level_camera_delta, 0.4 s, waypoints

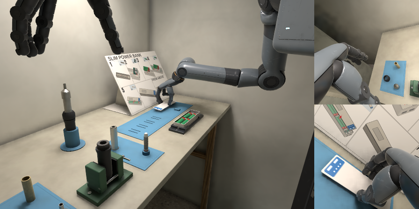R 45 329 994, 0 100 0, -85 0 53, 35, tips 17 23 124, 26 74 125, 6 74 124, -13 41 65. L -121 17 316, 0 100 0, 99 0 15, 96, tips 17 13 122, 29 -106 123, 6 -107 125, -18 -107 121. Base. Camera 1159, 0 33 95, 100 -1 0

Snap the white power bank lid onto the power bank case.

R500499500500501500481t501511498i500494499m500496499r500500496 L500500501 B500500500
